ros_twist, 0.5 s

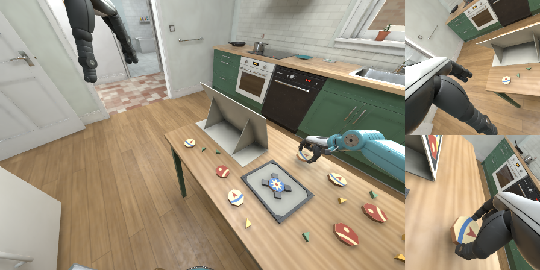R 645 -378 51, 0 0 -100, 97 23 0, 35, tips 15 12 124, 15 81 125, 6 44 65. L 401 235 469, 0 0 -100, -100 0 0, 96, tips 15 12 123, 21 -106 124, 4 -106 125. Base. Camera 154 16 540, 73 14 -67, 19 -98 0

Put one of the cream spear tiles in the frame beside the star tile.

right_twist: {linear: {x: -0.108, y: 0.179, z: 0.024}, angular: {x: -0.01, y: 0.00, z: -1.07}}
right_gripper: {position: 0.020}
right_thumb: {thumb_x: 0.000, thumb_y: 0.000, thumb_z: 0.000}
right_index: {index_x: 0.000, index_y: 0.000, index_z: 0.000}
right_middle: {middle_x: 0.000, middle_y: 0.002, middle_z: -0.003}
left_twist: {linear: {x: 0.000, y: 0.000, z: 0.000}, angular: {x: 0.00, y: 0.00, z: 0.00}}
left_gripper: {position: 0.096}
left_thumb: {thumb_x: 0.000, thumb_y: 0.000, thumb_z: 0.000}
left_index: {index_x: 0.000, index_y: 0.000, index_z: 0.000}
left_middle: {middle_x: 0.000, middle_y: 0.000, middle_z: 0.000}
cmd_vel: {linear: {x: 0.000, y: 0.000}, angular: {z: 0.000}}
